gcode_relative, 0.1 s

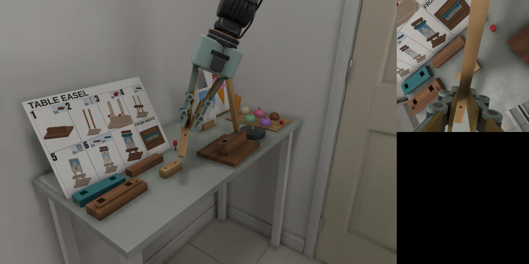R 778 -69 190, 27 30 -92, -62 -67 -40, 17. Camera 254 526 486, 59 -71 -39, -78 -63 -2

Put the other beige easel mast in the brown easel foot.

G91 G1 X-0.6 Y-10.3 Z3.2 A-1.9 B-2.1 C2.4 S0.0
